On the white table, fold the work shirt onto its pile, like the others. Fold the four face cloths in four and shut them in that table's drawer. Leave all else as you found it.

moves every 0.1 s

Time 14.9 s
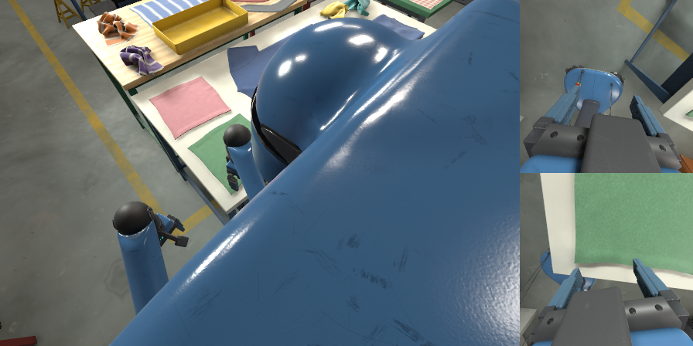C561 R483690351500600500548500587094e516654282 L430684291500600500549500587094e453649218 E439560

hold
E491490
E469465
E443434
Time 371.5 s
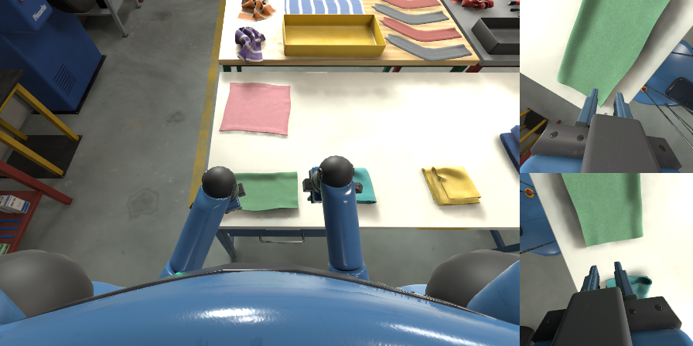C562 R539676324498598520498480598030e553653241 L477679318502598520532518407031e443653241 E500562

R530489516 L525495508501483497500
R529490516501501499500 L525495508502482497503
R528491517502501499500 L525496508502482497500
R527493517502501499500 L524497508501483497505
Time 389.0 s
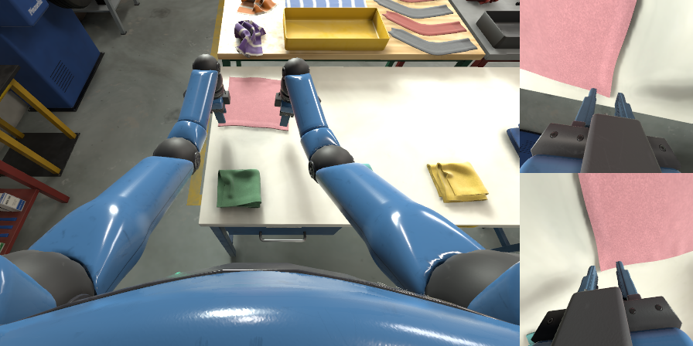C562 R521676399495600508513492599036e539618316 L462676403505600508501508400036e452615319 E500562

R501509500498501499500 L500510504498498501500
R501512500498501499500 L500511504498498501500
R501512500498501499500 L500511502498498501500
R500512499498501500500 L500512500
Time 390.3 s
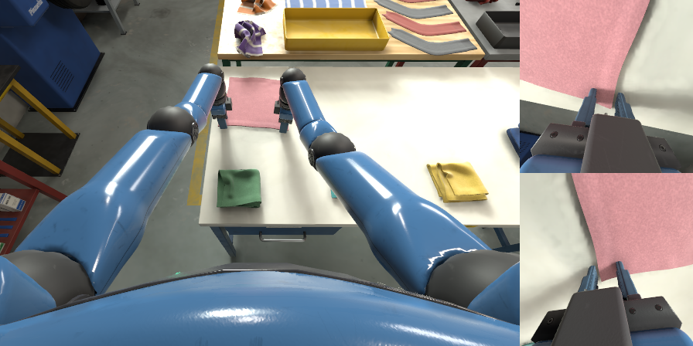C562 R521686400497600504514496599036e538612320 L462686405503600505504504400036e453600327 E500562

L500501500
R500501499
L500501499
R500502500 L500502499
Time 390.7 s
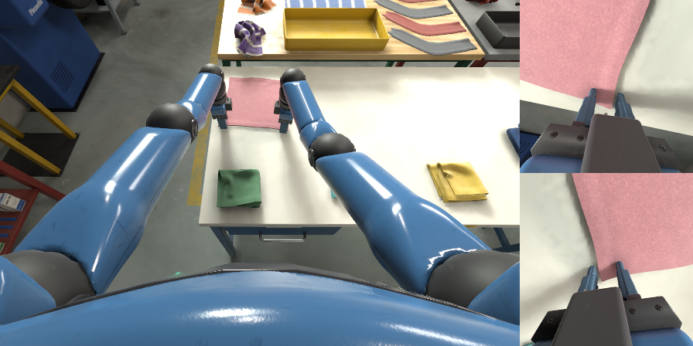C562 R521686400497600504514496599036e538612320 L462686405503600505504505400036e453599328 E500562

hold
R500501500500500500482 L500502499500500500482
hold
hold
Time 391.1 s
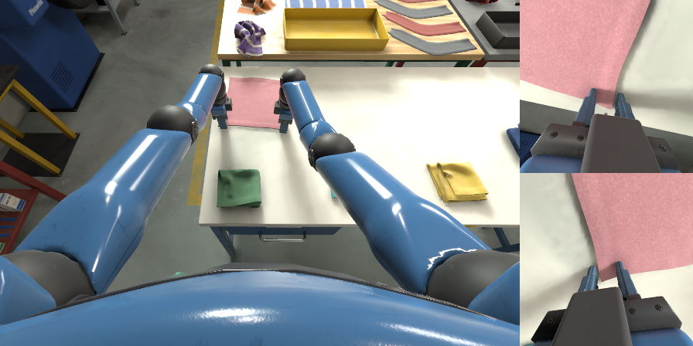C562 R521687400497600505514496599036e538612320 L462687405503600505504505400036e453600328 E500562

hold
R500502499
hold
L499502497499500500497
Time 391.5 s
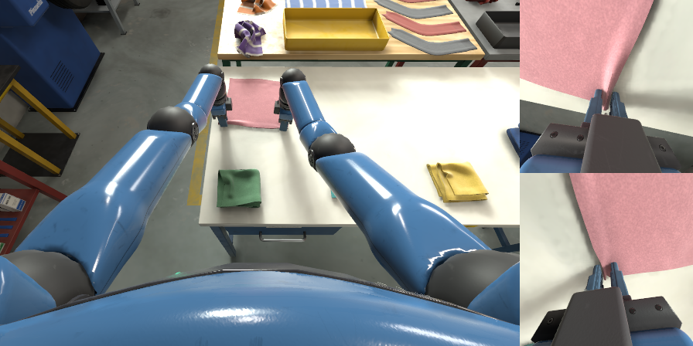C562 R521686400497600505514496599019e538612320 L462686405503600506504505400018e453600327 E500562

L499503498
R500503499499500500491 L500503498499500500492
R500503499499500500491 L500503498499500500492
R500502499499500500491
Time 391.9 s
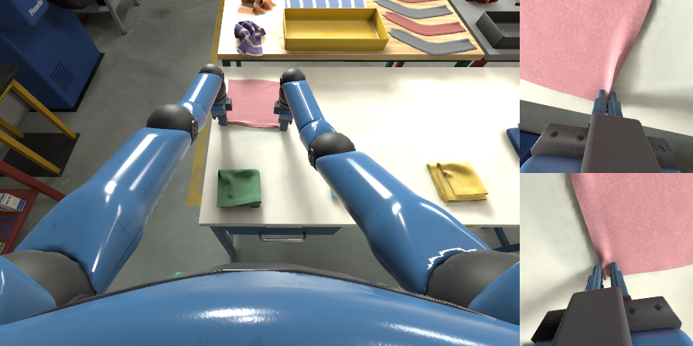C562 R521687400497600505514496599018e538612321 L462686405503600505504505400007e453599328 E500562

hold
R500503500
R500503500499500500495
R500502499500500500495
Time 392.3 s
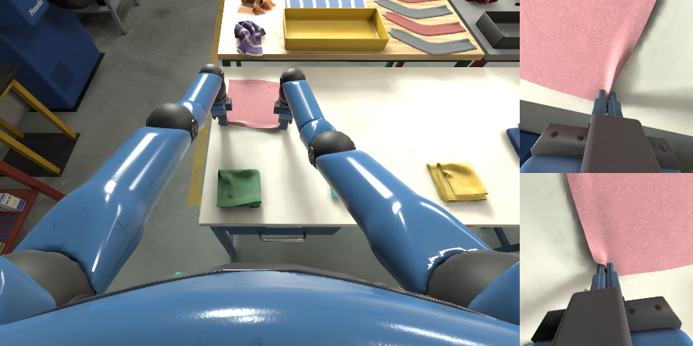C562 R521686400497600504514496599006e538611321 L462686405503600505504505400007e453598328 E500562

hold
R501503499499500500500
hold
hold
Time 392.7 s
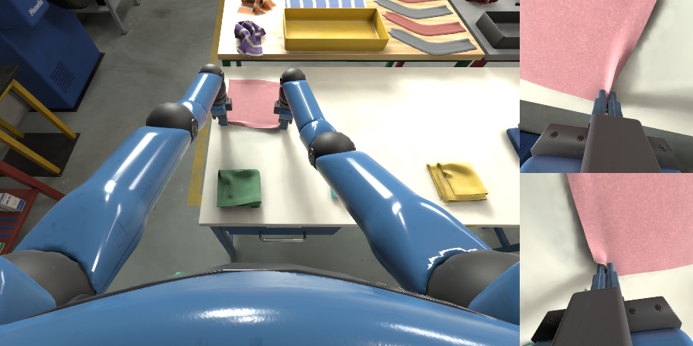C562 R521686400497600504514496599005e538612321 L462686405503600505504505400007e453598328 E500562

hold
hold
hold
hold
R500502499
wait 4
R501503500
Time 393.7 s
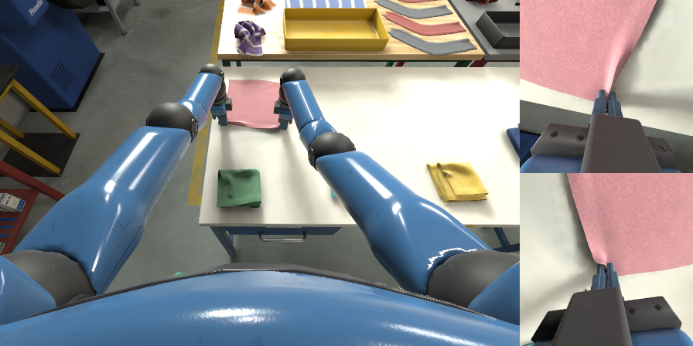C562 R521686400497600504514496599005e538612321 L462686405503600505504505400007e453598328 E500562

hold
hold
R500502499
hold
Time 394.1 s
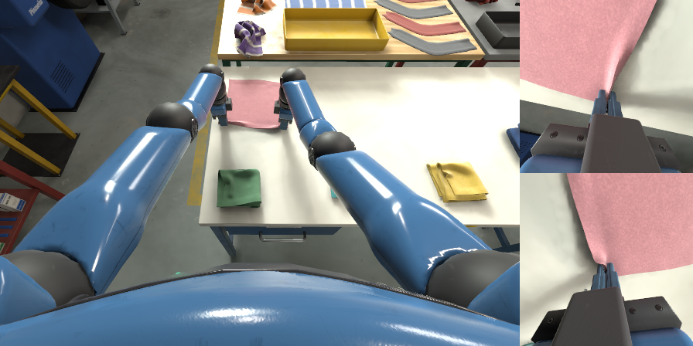C562 R521686400497600504514496599005e538612321 L462686405503600505504505400007e453598329 E500562

hold
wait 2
R501503500
hold
hold
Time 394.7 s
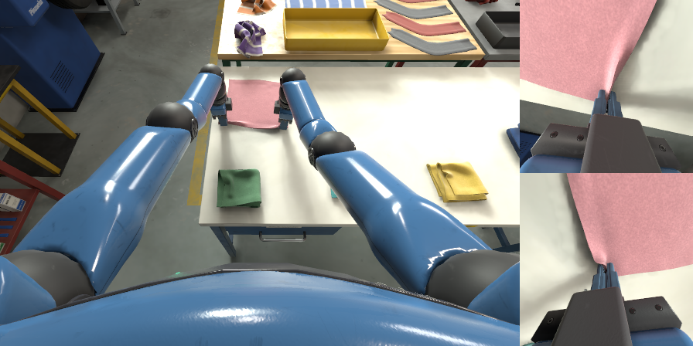C562 R521686400497600504514496599005e538611321 L462686405503600505504505400007e453598329 E500562

hold
R500502499
hold
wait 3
R501503500
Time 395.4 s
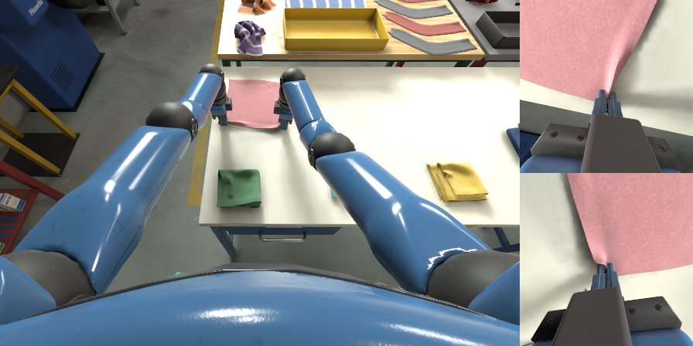C562 R521686400497600504514496599005e538612321 L462686405503600505504505400007e453598329 E500562

hold
hold
R500502500
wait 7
R501503500
hold
hold
hold
R500502500
R500501500 L499502499
hold
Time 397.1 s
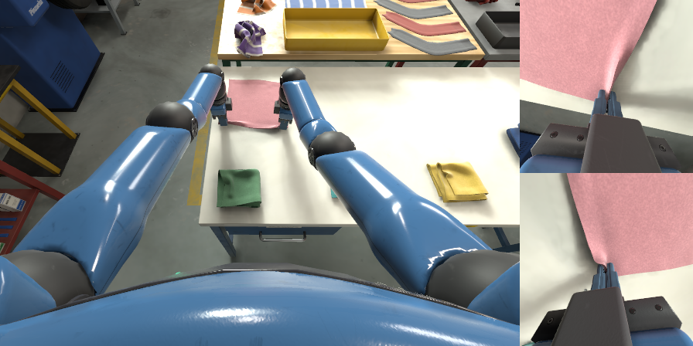C562 R521686400497600504514496599005e538611321 L462686405503600505504505400007e453598329 E500562

R501501499
hold
R500501500
hold
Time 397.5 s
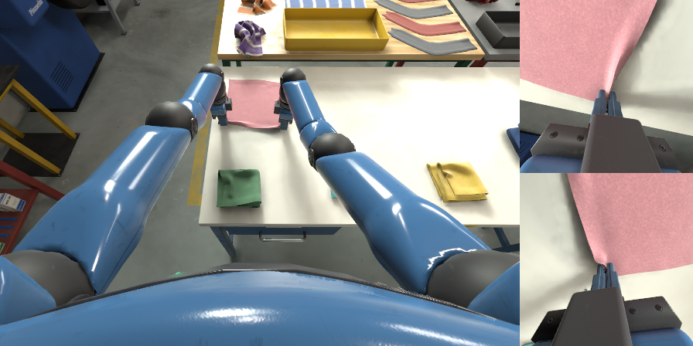C562 R521686400497600504514497599005e538612320 L462686405503600505504505400007e453598329 E500562

hold
R500498500501500500500 L500499499500500500500e499525487
R501496499502499500500 L500496496501500500500e498544478
R501494497503499500490 L500495494502500499500e498538478
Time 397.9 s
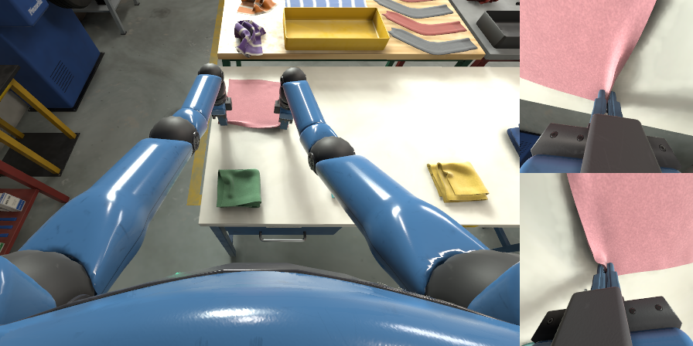C562 R521685399497600505514495599005e539615318 L462685404503600506504505400006e453607323 E500562

R502490496504498501500 L501491493504500499500e498532479
R503486492506497501500 L502486489506501499500
R503484490507497501500 L503483486507501499500
R503484487507498500500 L503483483507501500500
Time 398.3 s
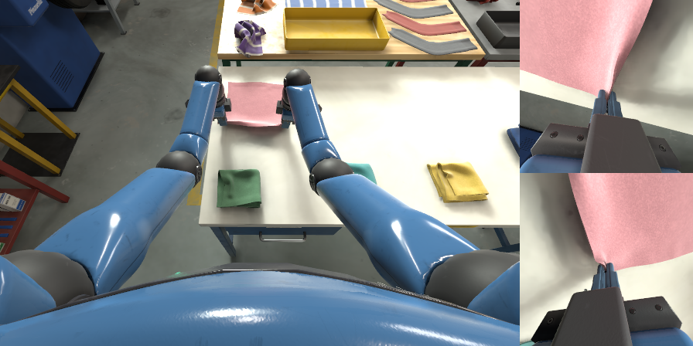C562 R522681397495599513511488599004e541625309 L463681401505599513503512401006e452623312 E500562

R503484486507498500500 L502484481506501500500
R503486483506498500500 L503485479505500499500
R504487481505498500500 L504486478505500499500
R504487479505498500500 L504487477505501500500
